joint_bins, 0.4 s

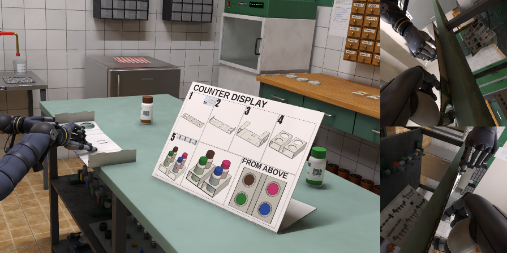R joints 13 26 -41 116 19 -36 -65, 529 -26 12, 92 4 -39, -5 100 -1, 19, tips 15 22 124, 15 71 126, 6 43 74, -10 40 66, -21 39 59. L joints -13 40 -22 115 -8 8 -41, 487 167 7, 100 -1 -10, -1 98 -17, 20, tips 16 -22 124, 15 -71 126, 6 -43 74, -10 -40 66, -22 -39 59. Torso joints 680. Base. Camera 139 -1373 510, 47 83 -29, 88 -47 6

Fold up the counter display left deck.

128 128 128 128 128 128 128 50 128 128 128 128 128 128 128 128 128 128 128 128 128 128 128 182 169 66 164 131 24 91 53 127 128 128 128 128 128 128 128 128 128 128 128 128 128 128 128 128 128 128
